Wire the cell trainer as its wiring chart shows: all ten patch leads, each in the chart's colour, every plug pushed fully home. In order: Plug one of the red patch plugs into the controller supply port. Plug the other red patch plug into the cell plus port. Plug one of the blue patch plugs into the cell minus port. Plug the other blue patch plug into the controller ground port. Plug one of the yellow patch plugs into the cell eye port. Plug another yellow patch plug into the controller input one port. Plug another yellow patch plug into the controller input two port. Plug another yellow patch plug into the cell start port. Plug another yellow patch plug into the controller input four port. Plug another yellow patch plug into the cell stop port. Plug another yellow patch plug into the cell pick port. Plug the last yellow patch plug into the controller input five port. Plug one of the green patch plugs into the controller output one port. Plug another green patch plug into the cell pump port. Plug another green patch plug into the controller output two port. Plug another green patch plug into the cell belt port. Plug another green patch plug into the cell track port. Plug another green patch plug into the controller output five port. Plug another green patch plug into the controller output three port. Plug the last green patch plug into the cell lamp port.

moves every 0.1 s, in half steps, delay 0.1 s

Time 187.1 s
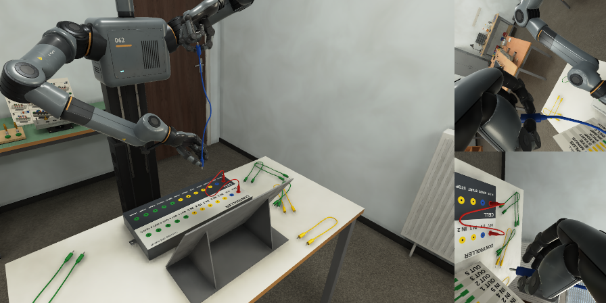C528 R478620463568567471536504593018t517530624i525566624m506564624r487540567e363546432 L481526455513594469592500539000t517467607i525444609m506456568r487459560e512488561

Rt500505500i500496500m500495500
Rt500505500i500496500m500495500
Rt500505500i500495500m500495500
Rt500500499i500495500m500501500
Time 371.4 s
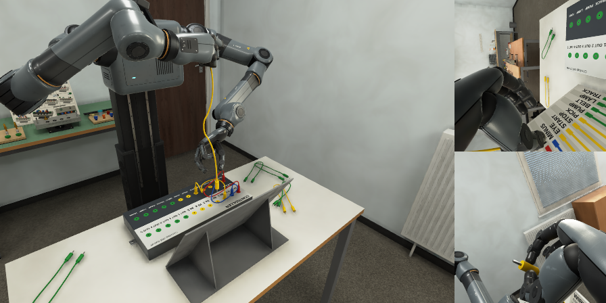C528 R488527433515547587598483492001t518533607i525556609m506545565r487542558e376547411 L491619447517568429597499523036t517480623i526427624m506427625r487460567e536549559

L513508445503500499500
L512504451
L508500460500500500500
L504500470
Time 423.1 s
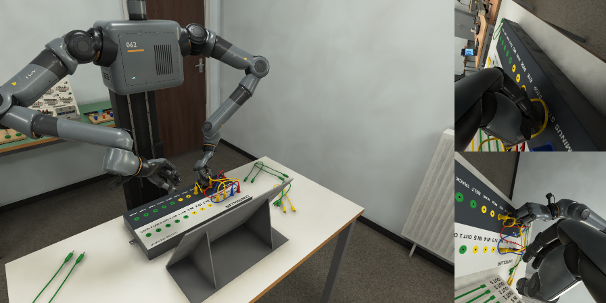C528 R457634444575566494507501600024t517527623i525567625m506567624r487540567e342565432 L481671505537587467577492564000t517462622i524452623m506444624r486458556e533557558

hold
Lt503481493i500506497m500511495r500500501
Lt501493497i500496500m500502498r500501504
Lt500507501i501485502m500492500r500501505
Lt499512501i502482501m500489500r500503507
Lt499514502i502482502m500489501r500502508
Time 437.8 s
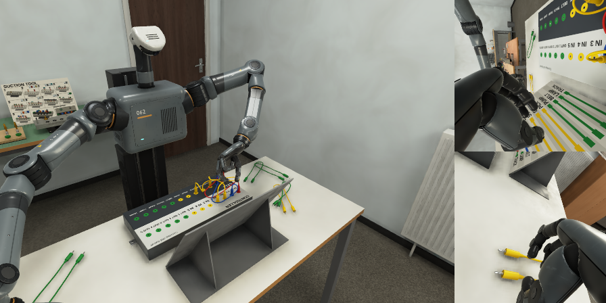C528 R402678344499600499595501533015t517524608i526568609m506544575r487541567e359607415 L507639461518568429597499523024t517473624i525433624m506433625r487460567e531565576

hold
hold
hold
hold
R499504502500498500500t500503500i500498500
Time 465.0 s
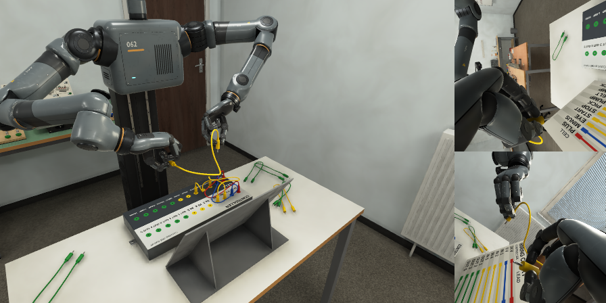C528 R465595409541590512579458545001t517533607i525556608m506545565r487542557e348565428 L494593448515568428598497518005t517466624i524445625m506444625r487459559e539518557

R520568517471488494500 L497470505
R521564520470490491500i500497499 L495470504
R520558521470490491500 L494470501
R520552521470488491500 L496468502500502500500
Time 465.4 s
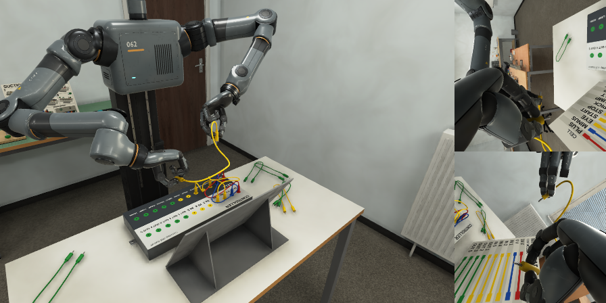C528 R470610413546589496572465560001t517533607i525556608m506545565r487542557e351571431 L493586449514568428599498517005t517466624i524445625m506444625r487459559e538512558

R521548520472486492500 L496468502
R524546522475486491500 L496468500
R526546523472486492500 L497468498499500502500
R528542527472484492500 L498470499499502502500
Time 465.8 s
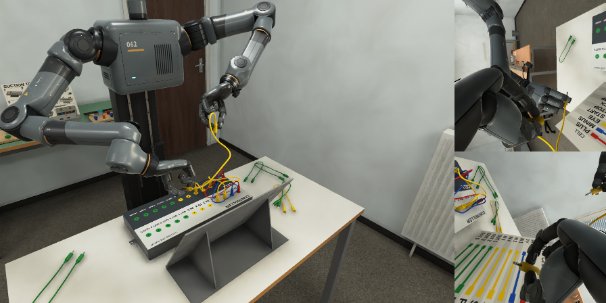C528 R475621417553583483563475574001t517533607i525556609m506545565r487542557e354576434 L492579449513568428599498516005t517466624i524445625m506444625r487459559e536505558

R531538533473484490500 L498470499
R532536536473486490500 L496468500
R532534536474486493500 L493468500
R529526532476486493500 L493472500
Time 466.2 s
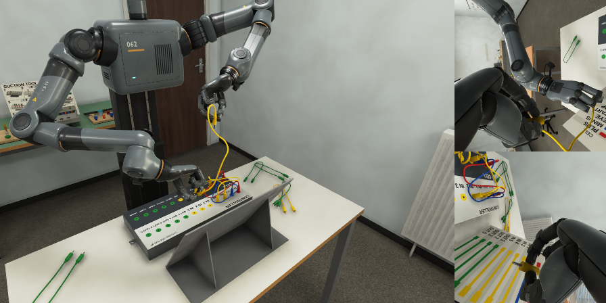C528 R482630423561575473552488584001t517533607i525556609m506545565r487542557e358581436 L492573449512568428599498515005t517466624i524445625m506444625r487459559e534500559

R524520529481488493500 L496478500500502500500
R519514523484492495500 L498484499
R513510517489496498500 L498488499
R507504511494498499500 L498494499
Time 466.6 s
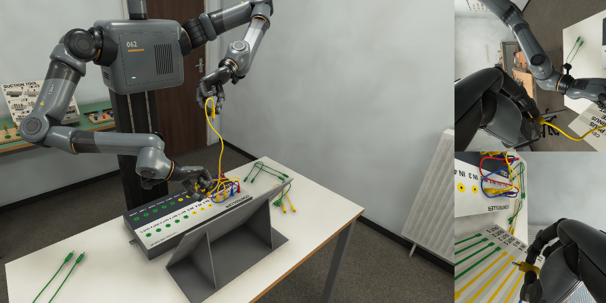C528 R487634430567567468544499590001t517533607i525556609m506545565r487542557e362584438 L491568448512568427599498514005t517466624i524445625m506444625r487459559e533496560

R502502504
hold
hold
Rt501503499i500498499
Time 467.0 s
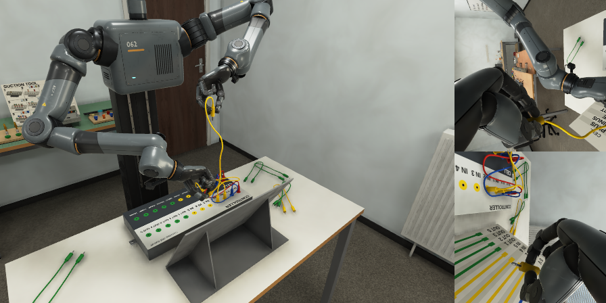C528 R489635431567566467543501590001t517533607i525556609m506545565r487542557e363585439 L491567448512568427599498514005t517466624i524445625m506444625r487459559e533495560

Rt500501500i500499500
Rt500499500i500501500
Rt500498500
Rt500497500i500502500
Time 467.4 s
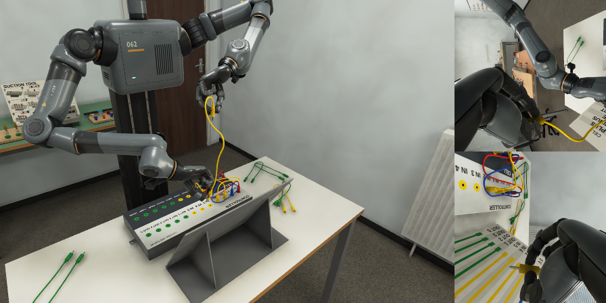C528 R489635431567566467543501590001t517533607i525556609m506545565r487542557e363585439 L491567448512568427599498514005t517466624i524445625m506444625r487459559e533495560

Rt500495500i501507500m500499503r500499503
Rt500490501i501512500m500499505r500499505
Rt501490499i502515500m500500506r500499505
Rt500491500m500500506r500499505
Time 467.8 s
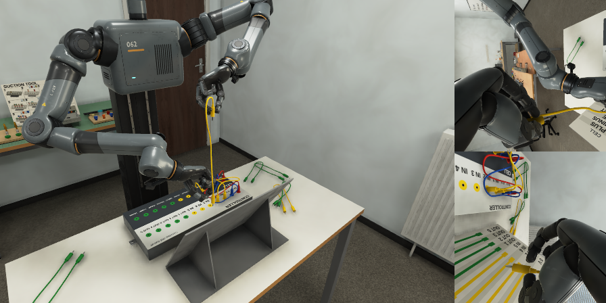C528 R489635431567566467543501590010t517527608i525563609m506544568r487541560e363585439 L491567448512568427599498514005t517466624i524445625m506444625r487459559e533495560

Rm500500505r500499504
Rr500500503
Rr500500502
R497500501
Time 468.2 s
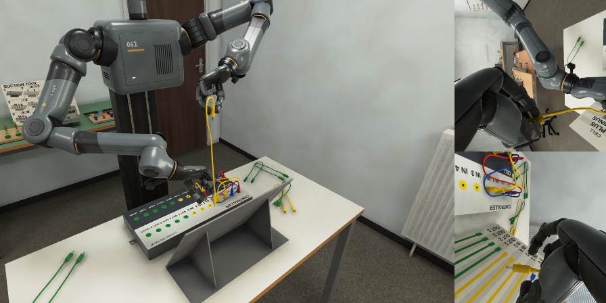C528 R489635431567566467543501590024t517518608i526574609m506544574r487540566e363585439 L491567448512568427599498514005t517466624i524445625m506444625r487459559e533495560

R487502506
R474504515
R460504523 L499498502
R453502527
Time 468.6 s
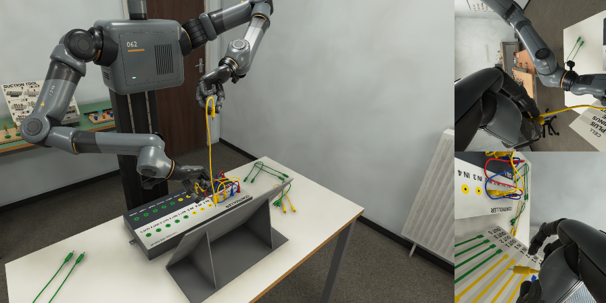C528 R486635432567566467543501590024t517518608i526574609m506544574r487540567e360584440 L491567448512568427599498514005t517466624i524445625m506444625r487459559e533495560

R452504529
R453506530
R453508527502500501500
R452508525
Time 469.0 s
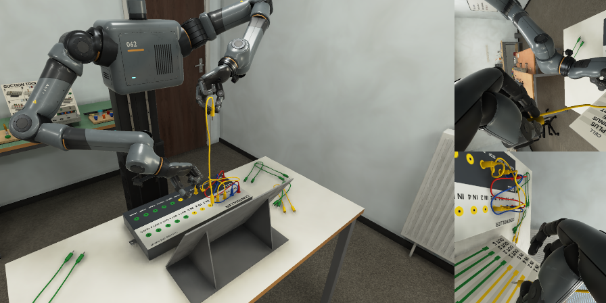C528 R475636438567566467544501590024t517518608i526574609m506544574r487540567e350583443 L491567449512568427599498514005t517466624i524445625m506444625r487459559e532495560

R456508522
R462506519
R472504515
R481502512
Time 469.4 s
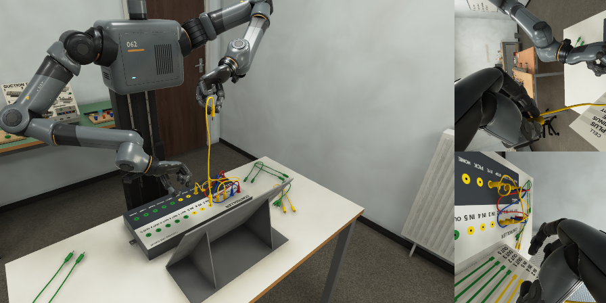C528 R466638443567566467544501590024t517518608i526574609m506544574r487540567e341579446 L491567448512568427599498514005t517466624i524445625m506444625r487459559e532495560

R491502506
R499500502
hold
R500500500
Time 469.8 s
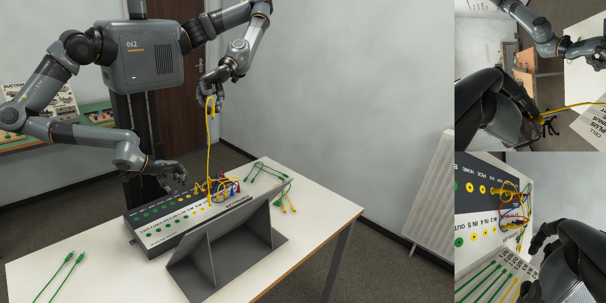C528 R463638445567566467544501590024t517518608i526574609m506544574r487540567e339578447 L491567448512568427599498514005t517466624i524445625m506444625r487459559e532495560

hold
hold
hold
Ri500501501
